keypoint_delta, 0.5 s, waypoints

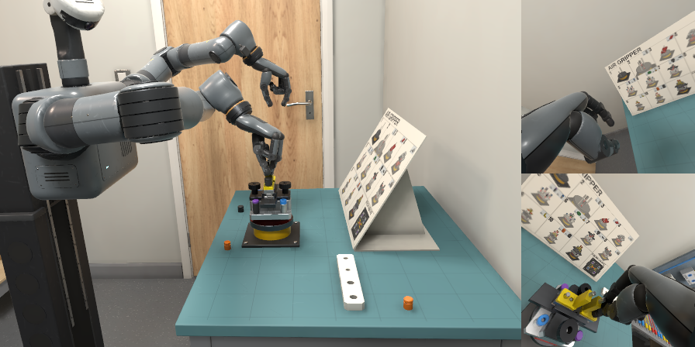R 4 281 986, 0 98 -19, 96 -4 -26, 0, tips 14 42 123, 24 48 124, 6 45 64, -14 43 57. L 39 164 1314, 0 100 0, -98 0 -22, 12, tips 17 -27 123, 25 -66 125, 6 -44 75, -13 -41 67. Base. Camera 467, -2 28 96, 100 6 0

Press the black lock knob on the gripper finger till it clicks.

R500493500501501499501501499t503504499i500497499m500499503r500499503 L500500500504500501496500499t500500500i500500500m500501500r500500500 B500500500
